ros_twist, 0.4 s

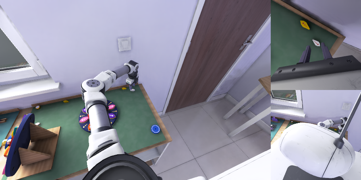R 883 -206 819, 15 0 -99, 63 -77 10, 36. Base. Camera 247 -26 1436, 67 -22 -71, -31 -95 0

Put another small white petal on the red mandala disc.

twist: {linear: {x: 0.005, y: -0.014, z: 0.005}, angular: {x: -0.10, y: 0.29, z: 1.11}}
gripper: {position: 0.036}
cmd_vel: {linear: {x: 0.000, y: 0.000}, angular: {z: 0.000}}
